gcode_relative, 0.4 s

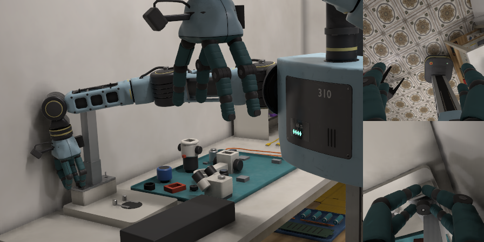R 444 -616 84, -14 -1 -99, 5 -100 0, 0, tips 19 -11 128, 19 5 127, -19 18 130, -19 -19 131. L 494 237 430, 0 0 -100, 0 -100 0, 112, tips 19 66 131, 19 -66 131, -19 -66 131, -19 66 131. Base. Camera 886 901 567, -45 -87 -20, -88 47 -5

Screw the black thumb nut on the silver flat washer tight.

T1 G91 G1 X0.1 Y-0.2 Z-0.3 A0.0 B0.0 C0.0 S33.0
T1 M100 (thumb) 0.0 -8.2 2.3
T1 M100 (index) 0.0 10.7 2.7
T1 M100 (middle) 0.0 11.5 2.9
T1 M100 (ring) 0.0 -11.0 3.0
